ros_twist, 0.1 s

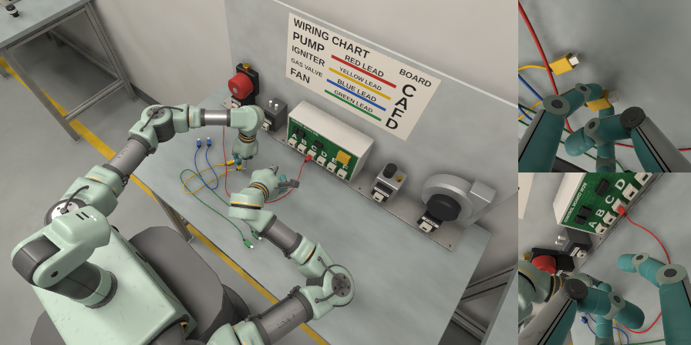R 542 23 1075, 78 30 -56, -53 -16 -83, 35, tips 0 28 102, 21 12 147, -21 12 147. L 557 206 897, -20 4 -98, 94 -28 -20, 22, tips 0 -29 103, 13 -4 149, -14 -5 150. Base. Camera 163 -315 1896, 35 39 -85, 71 -71 -3

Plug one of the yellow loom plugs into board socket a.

right_twist: {linear: {x: 0.010, y: 0.036, z: -0.002}, angular: {x: 0.02, y: -0.03, z: 0.11}}
right_gripper: {position: 0.035}
right_thumb: {thumb_x: 0.000, thumb_y: 0.000, thumb_z: 0.000}
right_index: {index_x: 0.000, index_y: 0.000, index_z: 0.000}
right_middle: {middle_x: 0.000, middle_y: 0.000, middle_z: 0.000}
left_twist: {linear: {x: 0.052, y: -0.097, z: 0.112}, angular: {x: -1.18, y: -0.07, z: 0.40}}
left_gripper: {position: 0.007}
left_thumb: {thumb_x: 0.000, thumb_y: 0.000, thumb_z: 0.000}
left_index: {index_x: 0.000, index_y: 0.000, index_z: 0.000}
left_middle: {middle_x: 0.000, middle_y: 0.000, middle_z: 0.000}
cmd_vel: {linear: {x: 0.000, y: 0.000}, angular: {z: 0.00}}
